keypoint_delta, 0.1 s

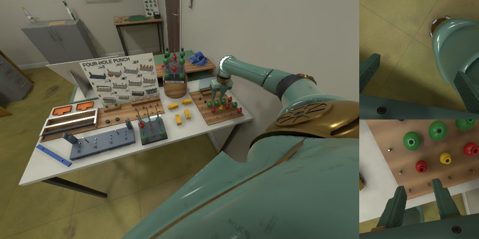R 225 499 569, -1 100 1, 98 1 19, 39. L -293 669 -246, 0 100 0, 79 0 62, 110. Base. Head -38 51. Camera 1418, 0 78 63, 100 0 0

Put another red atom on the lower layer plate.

R504531503503501499503500499 L500500500 B500500500 E501500
